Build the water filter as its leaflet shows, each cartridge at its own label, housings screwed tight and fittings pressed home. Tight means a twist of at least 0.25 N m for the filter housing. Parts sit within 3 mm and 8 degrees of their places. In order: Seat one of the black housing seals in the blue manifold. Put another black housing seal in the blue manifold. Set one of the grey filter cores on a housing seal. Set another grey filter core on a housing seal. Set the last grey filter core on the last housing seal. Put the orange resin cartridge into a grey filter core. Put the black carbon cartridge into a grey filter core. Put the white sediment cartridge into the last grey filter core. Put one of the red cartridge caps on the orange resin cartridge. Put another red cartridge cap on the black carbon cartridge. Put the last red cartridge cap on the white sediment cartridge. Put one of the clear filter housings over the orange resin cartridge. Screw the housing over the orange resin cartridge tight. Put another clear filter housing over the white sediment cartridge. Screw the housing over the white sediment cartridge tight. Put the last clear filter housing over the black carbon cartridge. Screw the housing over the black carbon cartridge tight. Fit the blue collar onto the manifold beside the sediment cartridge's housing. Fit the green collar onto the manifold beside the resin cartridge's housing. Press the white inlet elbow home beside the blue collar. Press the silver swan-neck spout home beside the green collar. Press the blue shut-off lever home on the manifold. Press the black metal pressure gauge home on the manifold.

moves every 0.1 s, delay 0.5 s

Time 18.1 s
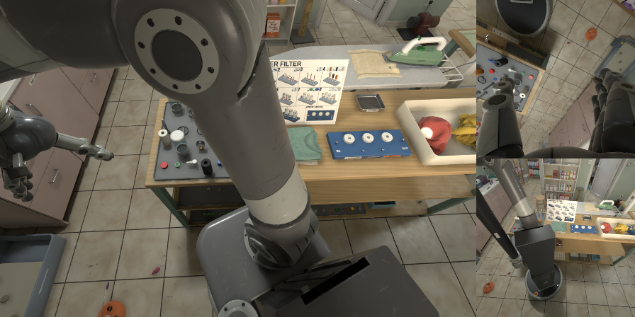C560 R399620310500600500410500456152t500408676i530590678m500590678r470590678e493527294 E474560

B508499458
R500500499 B507499464
B506499470
R500500499 B505499476
B503499482
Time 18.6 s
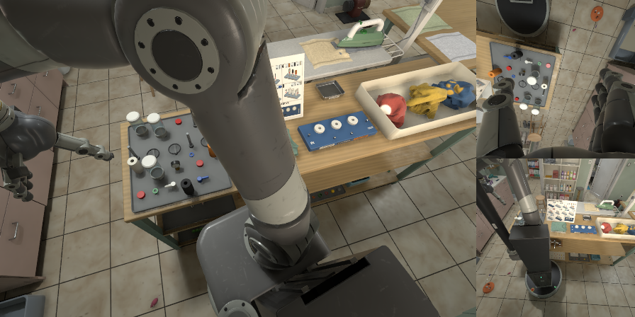C560 R399619310500600500410500456152t500408676i530590678m500590678r470590678e493527295 E474560

R500500499 B502499489
hold
hold
hold
hold
